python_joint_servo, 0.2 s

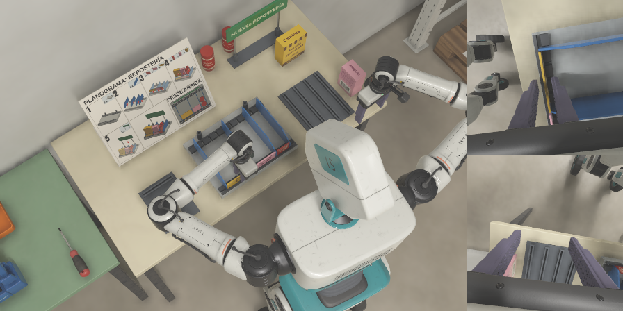R joints 104 73 -95 117 -82 96 32, 383 -341 186, 0 0 -100, -19 98 0, 85. L joints 79 36 -86 110 -99 91 -7, 409 122 84, 0 0 -100, 99 15 0, 24. Torso joints 404. Base. Camera -216 402 1852, 36 -15 -92, -44 -90 -3
right.servo_j([1.815, 1.282, -1.658, 2.041, -1.439, 1.674, 0.567])
right.gripper.move(0.085)
left.servo_j([1.379, 0.621, -1.496, 1.927, -1.732, 1.591, -0.119])
left.gripper.move(0.024)
torso.move(0.404)
base.move(0.000, 0.000, 0.000)

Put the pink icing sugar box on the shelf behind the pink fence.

right.servo_j([1.778, 1.195, -1.676, 1.850, -1.476, 1.636, 0.458])
left.servo_j([1.427, 0.685, -1.463, 1.972, -1.665, 1.634, -0.273])
left.gripper.move(0.064)
torso.move(0.405)
